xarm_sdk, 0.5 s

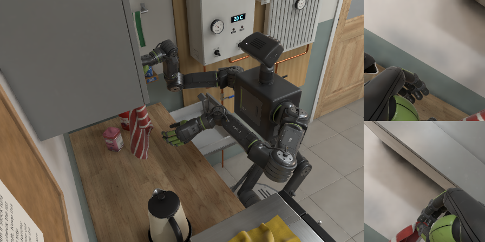R 595 -178 1401, 66 9 -74, 74 10 67, 0, tips 16 46 121, 20 59 125, 4 56 123, -12 53 122, -28 55 109. L 530 25 1249, 48 -78 -41, -85 -52 0, 39, tips 14 -20 124, 21 -74 125, 4 -74 125, -13 -74 122, -28 -77 109. Base. Camera 798 879 2002, -28 -73 -62, -90 43 -9
right.set_servo_cartesian([594.8, -178.1, 1400.7, 137.9, -0.2, 97.8])
right.set_gripper_position(0)
right.move_thumb(16.5, 46.0, 121.1)
right.move_index(20.1, 58.6, 124.9)
right.move_middle(4.5, 55.6, 123.1)
right.move_ring(-12.4, 53.2, 121.6)
right.move_little(-27.9, 55.2, 109.0)
left.set_servo_cartesian([529.9, 25.4, 1249.1, 179.5, -65.7, -57.9])
left.set_gripper_position(346)
left.move_thumb(14.4, -19.9, 124.1)
left.move_index(21.2, -74.2, 125.2)
left.move_middle(4.0, -73.9, 125.1)
left.move_ring(-12.9, -74.2, 121.8)
left.move_little(-27.7, -76.8, 108.9)
base.move(0.0, 0.0, 0.0)

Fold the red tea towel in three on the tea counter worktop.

right.set_servo_cartesian([597.9, -191.0, 1400.7, 140.4, -0.5, 88.7])
right.move_thumb(17.8, 60.8, 113.9)
right.move_index(19.7, 45.3, 119.8)
right.move_middle(3.9, 53.4, 122.0)
right.move_little(-27.9, 55.1, 109.0)
left.set_servo_cartesian([536.5, -15.6, 1249.5, 180.2, -65.9, -53.0])
left.set_gripper_position(349)
left.move_thumb(14.5, -19.7, 124.1)
left.move_middle(4.1, -74.6, 125.1)
left.move_ring(-12.8, -73.6, 121.8)
left.move_little(-27.6, -76.9, 108.9)
